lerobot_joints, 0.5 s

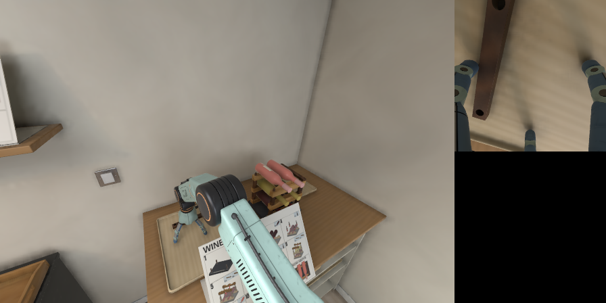R joints -7 57 68 -1 48 -163, 646 79 24, 7 0 -100, -98 16 -7, 142, tips 0 -82 146, 71 41 147, -71 41 147. Torso joints 320. Base. Camera 50 168 743, 80 -41 -44, -45 -89 0
{"j1.pos": -7.1, "j2.pos": 56.5, "j3.pos": 67.8, "j4.pos": -1.5, "j5.pos": 47.6, "j6.pos": -162.8, "grip.pos": 100, "thumb_x.pos": 0.0, "thumb_y.pos": -82.3, "thumb_z.pos": 146.2, "index_x.pos": 71.4, "index_y.pos": 41.4, "index_z.pos": 146.8, "middle_x.pos": -71.3, "middle_y.pos": 41.2, "middle_z.pos": 146.6, "t1.pos": 320.5, "forward.pos": 0.0, "left.pos": 0.0, "turn_left.pos": 0.0}

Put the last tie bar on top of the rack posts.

{"j1.pos": -7.3, "j2.pos": 54.2, "j3.pos": 73.0, "j4.pos": -1.5, "j5.pos": 45.0, "j6.pos": -162.5, "grip.pos": 100, "thumb_x.pos": 0.0, "thumb_y.pos": -82.1, "thumb_z.pos": 147.1, "index_x.pos": 71.4, "index_y.pos": 41.3, "index_z.pos": 146.9, "middle_x.pos": -71.2, "middle_y.pos": 41.2, "middle_z.pos": 146.7, "t1.pos": 320.5, "forward.pos": 0.0, "left.pos": -0.2, "turn_left.pos": 0.0}
